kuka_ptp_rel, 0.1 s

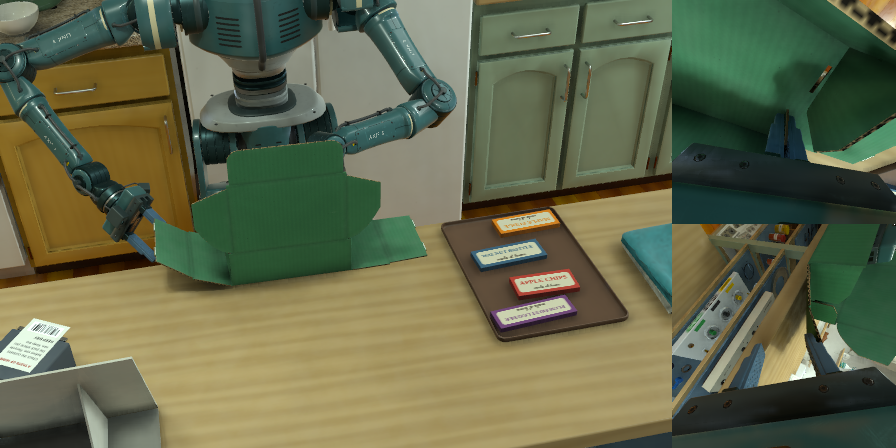R joints 15 78 -60 111 41 9 79, 415 -264 892, 67 60 -44, 0 59 81, 56. L joints 50 25 -67 95 38 -89 75, 495 93 878, 30 4 -95, -23 97 -3, 3. Torso joints 464. Base. Camera 1850 -114 1938, -80 12 -59, 18 98 -4

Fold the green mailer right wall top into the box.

R: PTP_REL {A1 -1.34, A2 0.29, A3 4.86, A4 4.08, A5 1.34, A6 -8.25, A7 -2.34}
R: GRIP(56.6)
L: GRIP(5.4)
